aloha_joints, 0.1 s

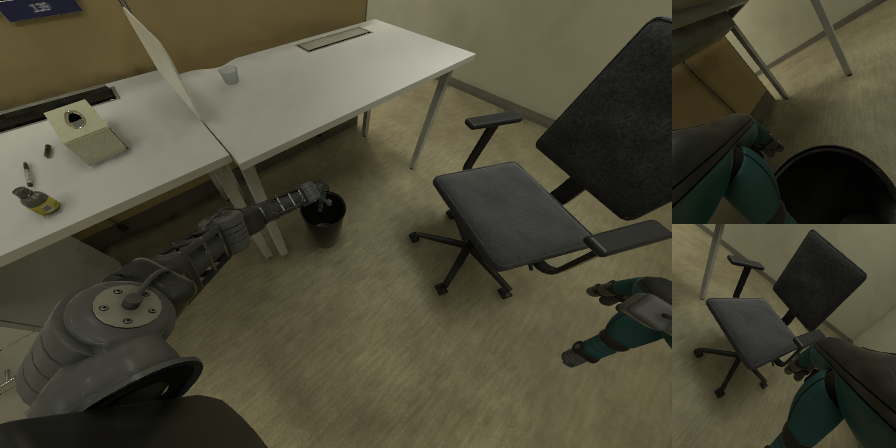R joints 71 33 -43 119 52 -115 58, 494 -129 846, 0 0 -100, 100 0 0, 96, tips 15 -12 123, 21 106 124, 4 106 125, -13 107 122. L joints 34 43 -40 43 23 -27 48, 626 602 361, 13 9 -99, -83 -53 -16, 96, tips 15 12 123, 21 -104 125, 4 -106 126, -12 -107 121. Torso joints 14. Base. Head 48 56. Camera 207 53 1166, 37 42 -83, 74 -67 0
[0.592, 0.743, -0.692, 0.748, 0.397, -0.472, 0.844, 1.00, 0.015, 0.012, 0.123, 0.021, -0.104, 0.125, 0.004, -0.106, 0.126, -0.012, -0.107, 0.121, 1.245, 0.575, -0.752, 2.079, 0.911, -2.014, 1.011, 1.00, 0.015, -0.012, 0.123, 0.021, 0.106, 0.124, 0.004, 0.106, 0.125, -0.013, 0.107, 0.122, 0.014, 0.000, 0.000, 0.000, 0.838, 0.977]

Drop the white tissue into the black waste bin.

[0.593, 0.789, -0.700, 0.840, 0.527, -0.592, 0.767, 1.00, 0.016, 0.012, 0.123, 0.021, -0.105, 0.124, 0.004, -0.106, 0.126, -0.012, -0.107, 0.121, 1.246, 0.575, -0.752, 2.078, 0.910, -2.014, 1.011, 1.00, 0.015, -0.012, 0.123, 0.021, 0.106, 0.124, 0.004, 0.106, 0.125, -0.013, 0.107, 0.122, 0.014, 0.000, 0.000, 0.000, 0.837, 0.977]
